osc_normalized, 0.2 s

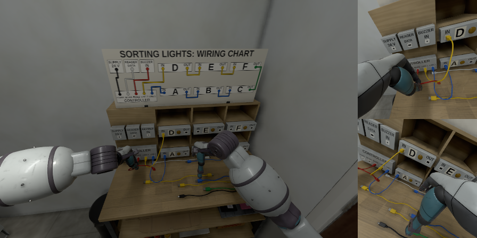R 642 -92 169, -2 17 -99, 99 12 1, 83, tips 21 -13 152, 22 125 154, 9 55 93. L 638 226 159, 17 -26 -95, -92 -39 -6, 0, tips 23 -47 154, 26 -67 156, 9 -56 79. Base. Head 0 29. Camera 155 0 696, 88 0 -48, 0 -100 0

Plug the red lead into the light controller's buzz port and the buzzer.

[0.000, 0.000, 0.000, 0.000, 0.000, 0.000, -0.40, 0.000, 0.000, 0.000, 0.000, 0.000, 0.000, 0.000, 0.000, 0.000, 0.003, 0.043, -0.004, -0.004, 0.004, -0.104, 1.00, 0.000, 0.000, 0.000, 0.000, 0.000, 0.000, 0.000, 0.000, 0.000, 0.000, 0.000, 0.000, 0.000, 0.000]
